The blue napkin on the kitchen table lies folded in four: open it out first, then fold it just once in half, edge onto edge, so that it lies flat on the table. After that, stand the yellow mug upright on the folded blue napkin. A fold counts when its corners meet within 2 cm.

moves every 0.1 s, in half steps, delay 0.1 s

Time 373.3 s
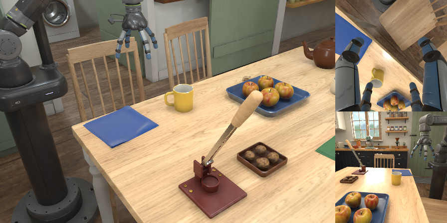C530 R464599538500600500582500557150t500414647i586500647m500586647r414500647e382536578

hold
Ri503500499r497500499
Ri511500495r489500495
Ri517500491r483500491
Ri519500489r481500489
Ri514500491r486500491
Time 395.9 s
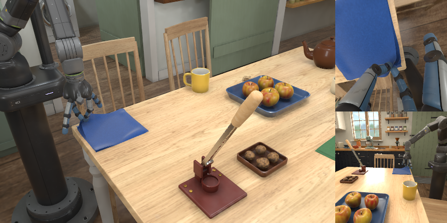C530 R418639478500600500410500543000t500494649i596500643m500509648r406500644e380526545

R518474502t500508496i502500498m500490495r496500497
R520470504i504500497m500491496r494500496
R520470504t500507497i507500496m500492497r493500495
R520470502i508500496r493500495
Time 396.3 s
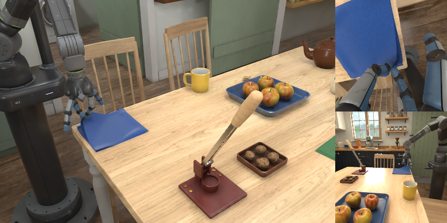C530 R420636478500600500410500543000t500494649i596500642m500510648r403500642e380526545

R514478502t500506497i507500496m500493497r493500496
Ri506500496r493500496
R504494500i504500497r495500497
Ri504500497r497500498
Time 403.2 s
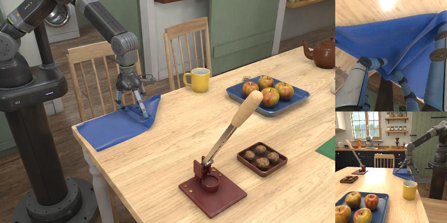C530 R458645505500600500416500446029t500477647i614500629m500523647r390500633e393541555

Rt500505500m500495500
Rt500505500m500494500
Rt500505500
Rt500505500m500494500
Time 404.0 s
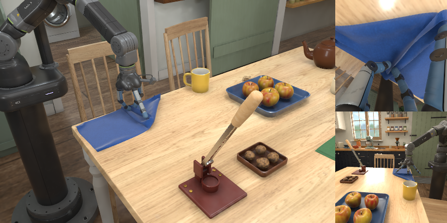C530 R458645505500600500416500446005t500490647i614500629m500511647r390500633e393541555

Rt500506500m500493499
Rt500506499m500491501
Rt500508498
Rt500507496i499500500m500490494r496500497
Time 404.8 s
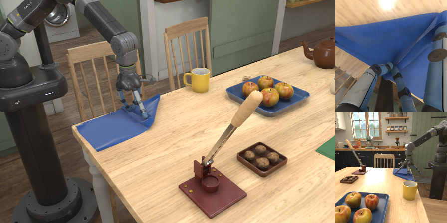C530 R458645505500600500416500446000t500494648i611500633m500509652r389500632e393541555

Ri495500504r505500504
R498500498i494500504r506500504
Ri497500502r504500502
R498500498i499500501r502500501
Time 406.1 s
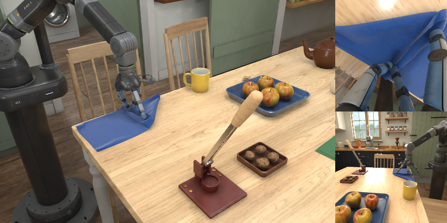C530 R457645505500600500416500446000t500493649i604500637m500507652r397500638e393540555

R516456500
R514462500
hold
Ri500500501
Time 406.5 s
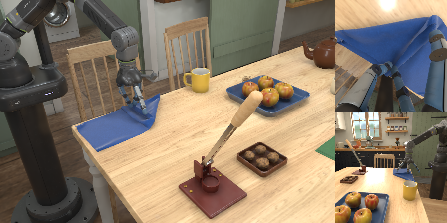C530 R459639505500600500416500446000t500493649i603500638m500507652r397500638e392539555

hold
hold
Ri501500499
R504494498500504500500i503500497
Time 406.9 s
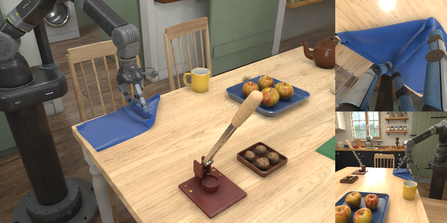C530 R460638505500600500416500446000t500493649i604500638m500507652r397500638e392539555

R522464496500520498500i503500497
R544430494500538494500i499500500
R570406489498554492500
R590402485498564488500i497500502
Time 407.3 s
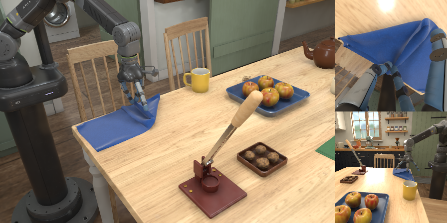C530 R462634504501600500412501452000t500493649i605500636m500507652r397500638e392539555

R610418481500568486500
R622442479500570484500
R630478479502570480500
R630512479504568478500
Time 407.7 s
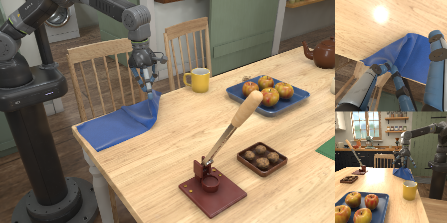C530 R477621502507600498402506483000t500493649i603500638m500507652r397500638e396544552

R624544479504566476500
R612564481506560476500
R594572485504550478500
R576574487504542478500
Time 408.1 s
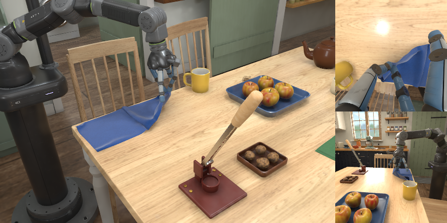C530 R495624498516599495403517517000t500493649i603500638m500507652r397500638e404559543

R562572490504534480500
R554572490504530480500
R548572492504528482500
R544570494504526482500m500487494
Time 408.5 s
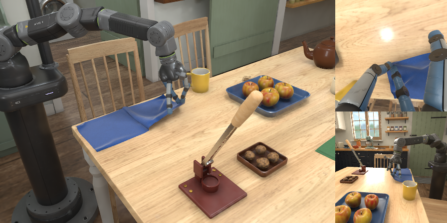C530 R506635497525597493410525536000t500493649i603500638m500508652r397500638e407569539

R532552494504520486500t500503497i503500498m500493495r498500499
R520532496502512492500t500492498i508500494m500507497r493500495
Rt500485498i511500492m500514495r491500493
Rt500483499m500517495r491500493
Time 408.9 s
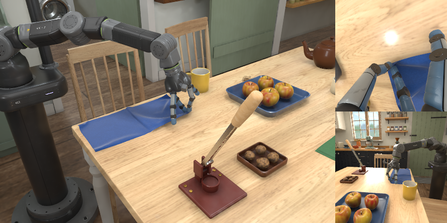C530 R512644496531595492417531547000t500492648i605500636m500508651r395500636e409576537

Rt500489500i506500495m500514498
Rt500496500i502500498m500507500
hold
hold
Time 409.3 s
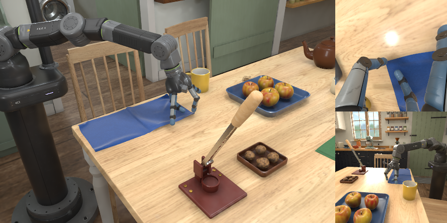C530 R512644496531595491418531548030t500477647i614500629m500523647r386500629e409577537

hold
R498494500
R488466500
R470434498
R436420493500496506500
R398428485500494512500
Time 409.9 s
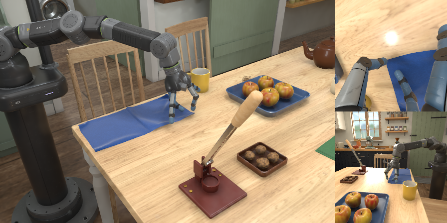C530 R511641496531595491418532547030t500477647i614500629m500523647r385500629e408573538

R364452481502490518500
R340474477502488522500
R328490475504486524500
R322496473504486526500
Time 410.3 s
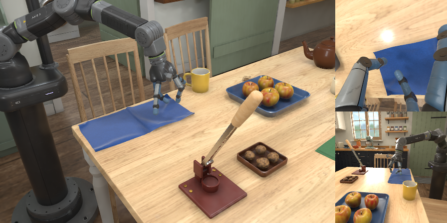C530 R494632493526596493414526544030t500477647i614500629m500523647r385500629e403556547

R320498473504484526500
R320498473504484526500
R320500471504484526500
R320502471504484526500
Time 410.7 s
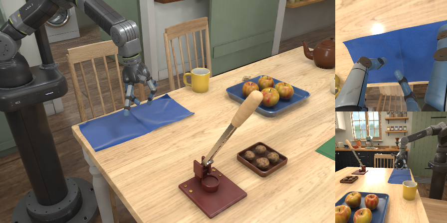C530 R468631489515599496409515538030t500477647i614500629m500523647r385500629e395543552

R320506469504486522500
R322510469504488518500
R324520467504488512500
R332528467502490508500
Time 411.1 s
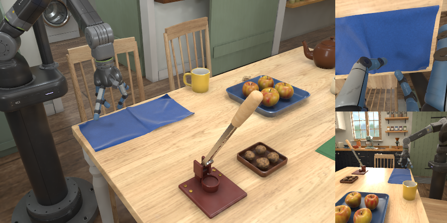C530 R441632485504600499405504531030t500477647i614500629m500523647r385500629e387533552

R368532473e468470488
R412530483500496504500
R454522490
R480512496
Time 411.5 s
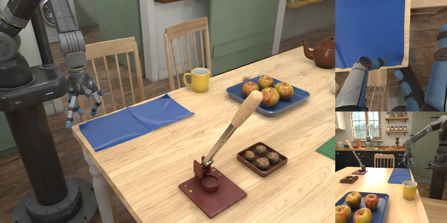C530 R420636481501600500404501527030t500477647i614500629m500523647r385500629e381527550

hold
hold
hold
R496518498500514500500
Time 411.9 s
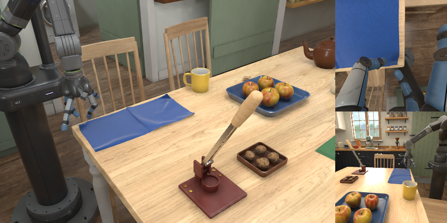C530 R417637480500600500404500527030t500477647i614500629m500523647r385500629e381527550

R490536494500528500500
R484554492500542500500
R482558492500546500500
R486544494500536500500
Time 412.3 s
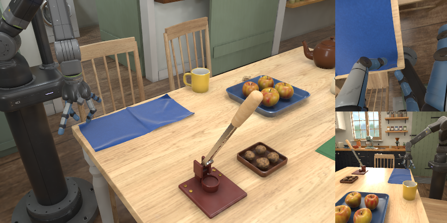C530 R416642480500600500408500539030t500477647i614500629m500523647r385500629e383529550

R490526496
hold
hold
hold
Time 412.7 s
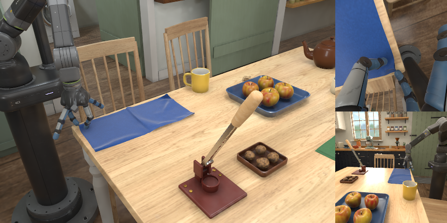C530 R414646479500600500414500550030t500477647i614500629m500523647r385500629e386532549

hold
Rt500506500m500494500
R502500500
Rm500494500
Rt500506500m500494500
Rt500505500m500494500
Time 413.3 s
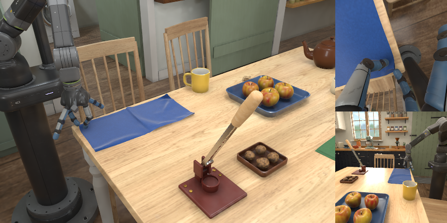C530 R414646479500600500414500550020t500482647i614500629m500518647r385500629e386532549

Rt500505500m500494500
Rt500506499m500493499
Rm500493499
Rt500505500m500494500
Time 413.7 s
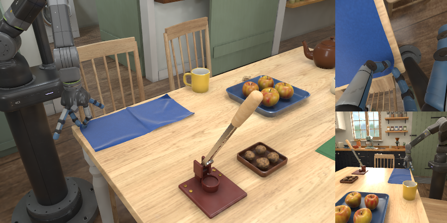C530 R414647479500600500414500550008t500488647i614500629m500512647r385500629e386532549

Rt500504500m500495500
Rt500504500m500494499
Rt500506499m500492501
Rt500505499m500491501
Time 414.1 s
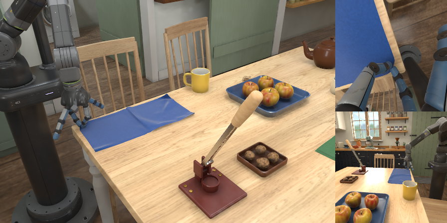C530 R414646479500600500414500550000t500492647i614500629m500508648r385500629e386532549

Rt500507497i498500502m500491495r502500502
Rt500509496i496500504m501490494r505500504
R502506500i495500505m501490494
Ri494500505r504500504
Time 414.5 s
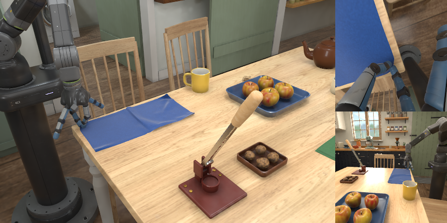C530 R414646479500600500414500550000t500492649i613500630m500507650r387500631e386532549

Ri497500503r505500504
Rr506500504
R502506500i499500501r504500503
Rr503500502
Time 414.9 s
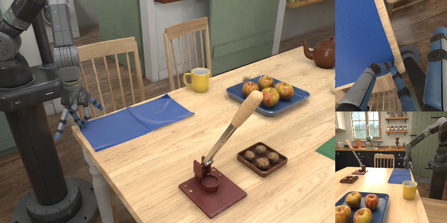C530 R415646479500600500414500550000t500492649i609500634m500507651r393500636e386532549

R502506498r502500501
hold
R502506498
hold
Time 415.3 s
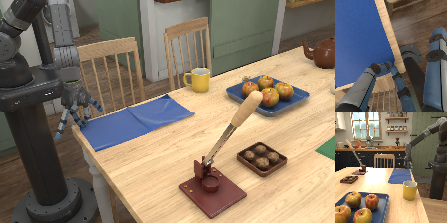C530 R415646479500600500414500550000t500492649i607500635m500507651r397500638e386532549

hold
R502500500
R504490498
R508476496
R510458494
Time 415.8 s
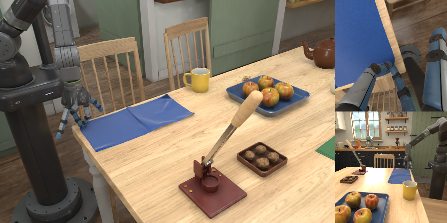C530 R415645479500600500414500550000t500492649i607500635m500507651r397500638e386532549

R510454494
R508464496
hold
hold
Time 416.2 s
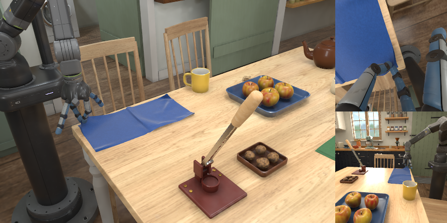C530 R417640478500600500414500550000t500492649i607500635m500507651r397500638e385530550

hold
hold
hold
R518466474498512498500t500510495m500486493r501500501
R536432450496526496500i498500501m500485492r504500503
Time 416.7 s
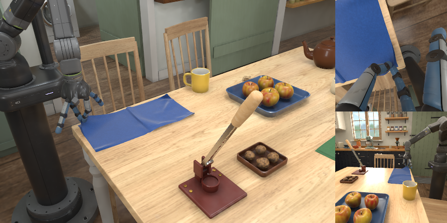C530 R417639478500600500414500550000t500492649i607500635m500507651r397500638e384530550

R551402424496536494500i497500502r505500503
R559392414496542494500r506500503
R563394406494542492500i495500503r505500502
R567402397494542490500i495500503r503500502
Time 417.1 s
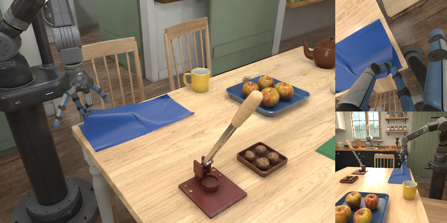C530 R424626467502600498424503564000t500492649i605500637m500507651r403500641e386531547

R571416389492544488500i495500503r502500501
R575432383492544486500i495500503
R579462379492546486500i495500503
R579490375492546484500m500485492
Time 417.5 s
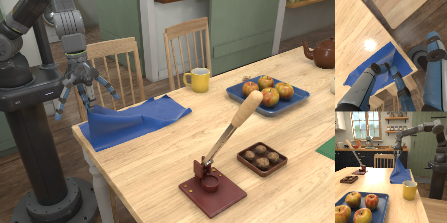C530 R435613451507600493440510580000t500492649i599500641m500507651r406500643e390536539

R579526375490544482500
R575554379490544480500i498500501
R573576385490542478500
R569590389492542476500
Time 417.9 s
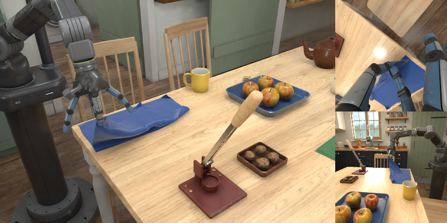C530 R446616433512598486461518590000t500492649i596500643m500507650r406500643e395548524

R567600393492540474500i499500500
R561604400492538474500
R555598412492532476500
R545590424492526480500
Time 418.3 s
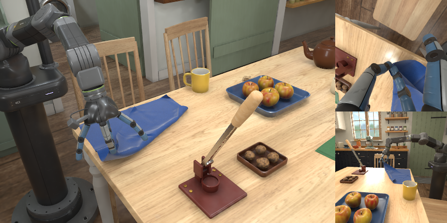C530 R456630417520596479483524595000t500492649i594500643m500507650r406500643e397563510

R539580436490518482500
R534574446490512484500
R524554462t500504496i505500497m500492494r495500497
R514532478496504492500t500493498i512500493m499506497r489500493
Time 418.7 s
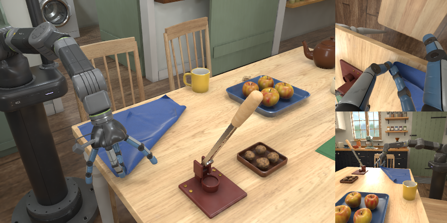C530 R462642407526593473494529595000t500492649i594500643m501507650r406500643e395576500

Rt500486498i518500488m500515496r482500489
Rt500484499i516500489m500517497r484500489
Rt500489500r489500492
Rt500496500m500507500
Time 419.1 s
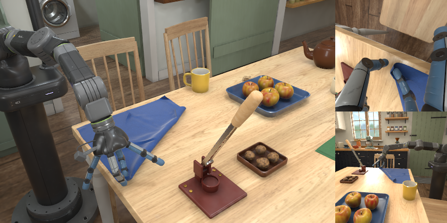C530 R463645405528592472496531595024t500479646i612500631m500519646r388500632e394579498

Ri501500499m500502501r496500497
Rr498500498
hold
Ri502500498
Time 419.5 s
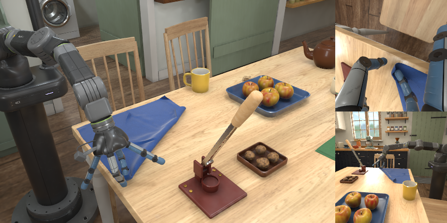C530 R463645405528592471496531595030t500477646i613500631m500523647r387500630e394579498

Rr498500498
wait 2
R502500488496500498500
R506498476492500494500
R506498464488500490500
R508498460486500488500
R508498458484500488500
